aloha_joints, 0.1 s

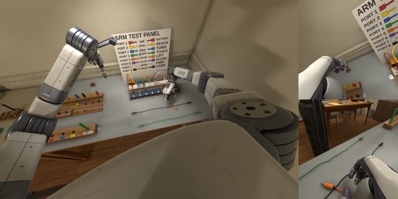R joints 48 42 -71 41 107 -98 -99, 418 -388 51, -51 -9 -86, -18 98 0, 11, tips 17 28 106, 18 66 107, 6 43 74, -10 41 66, -21 39 60. L joints 64 7 -53 88 25 -99 53, 625 -13 356, 0 0 -100, -100 0 0, 96, tips 15 12 123, 21 -106 124, 4 -106 125, -13 -107 122, -28 -104 102. Torso joints 844. Base. Camera 112 -32 742, 48 -25 -84, -46 -89 0
[1.111, 0.120, -0.919, 1.536, 0.441, -1.728, 0.918, 1.00, 0.015, 0.012, 0.123, 0.021, -0.106, 0.124, 0.004, -0.106, 0.125, -0.013, -0.107, 0.122, -0.028, -0.104, 0.102, 0.839, 0.729, -1.234, 0.711, 1.869, -1.702, -1.723, 0.12, 0.017, 0.028, 0.106, 0.018, 0.066, 0.107, 0.006, 0.043, 0.074, -0.010, 0.041, 0.066, -0.021, 0.039, 0.060, 0.844, 0.000, 0.000, 0.000]

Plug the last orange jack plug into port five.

[1.111, 0.120, -0.919, 1.537, 0.441, -1.728, 0.919, 1.00, 0.015, 0.012, 0.123, 0.021, -0.106, 0.124, 0.004, -0.106, 0.125, -0.013, -0.107, 0.122, -0.028, -0.104, 0.102, 0.816, 0.756, -1.222, 0.750, 1.883, -1.682, -1.698, 0.12, 0.018, 0.029, 0.106, 0.018, 0.065, 0.107, 0.006, 0.044, 0.073, -0.010, 0.041, 0.065, -0.021, 0.039, 0.060, 0.844, 0.000, 0.000, 0.000]
